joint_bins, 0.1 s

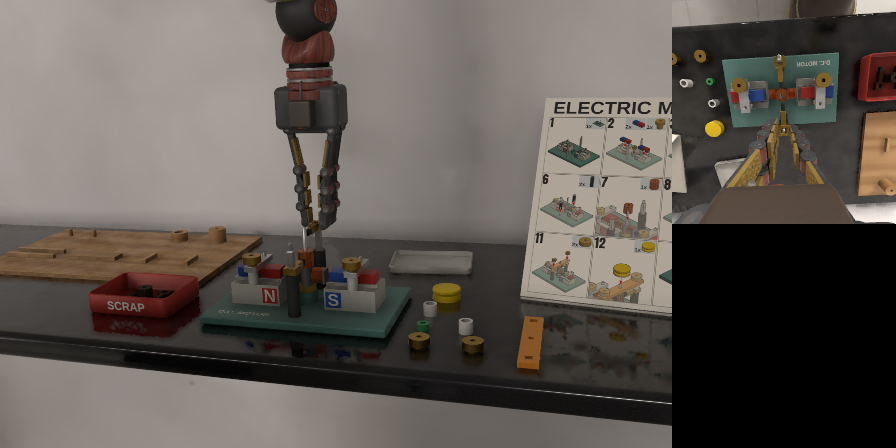R joints 47 36 29 69 0 46 150, 494 -499 128, 0 0 -100, 29 96 0, 17. Torso joints 397. Camera -516 -565 376, 97 4 -26, 3 -100 -5

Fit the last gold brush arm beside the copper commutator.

128 129 128 128 128 127 128 23 128
